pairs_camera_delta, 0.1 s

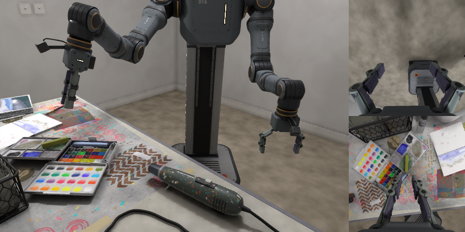R -300 -45 704, -28 94 21, -56 -33 76, 26. L 367 127 880, 0 91 41, -100 -1 3, 106. Camera 1140, 0 -91 -41

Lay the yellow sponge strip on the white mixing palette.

R: position x=+1 y=-2 z=+0 rotation rx=+0.3 ry=+0.1 rz=-0.1 | L: position x=+0 y=+0 z=+0
